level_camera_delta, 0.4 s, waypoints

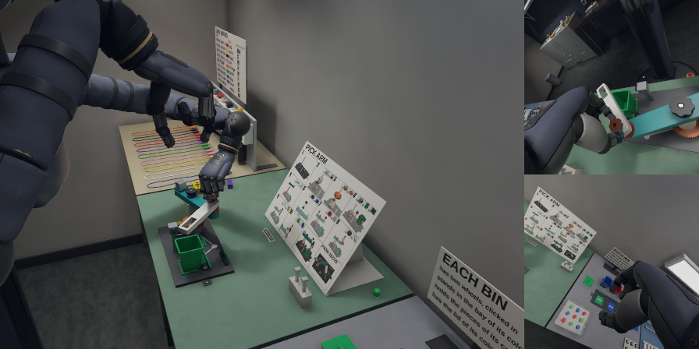R -111 231 561, 0 100 0, 93 0 37, 23, tips 14 21 124, 15 74 125, 6 43 74, -10 40 66, -21 39 59. L -137 596 994, 1 100 -1, 59 0 81, 9, tips 18 -30 124, 15 -63 125, 7 -45 63, -10 -43 56, -22 -42 51. Base. Camera 788, 1 47 88, 100 -1 0

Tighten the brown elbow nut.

R500501500500500500501t500500500i500500500m500500499r500501499l500500500 L499501499501581500491t498487496i502514495m500500501r500500500l501500500 B500500500
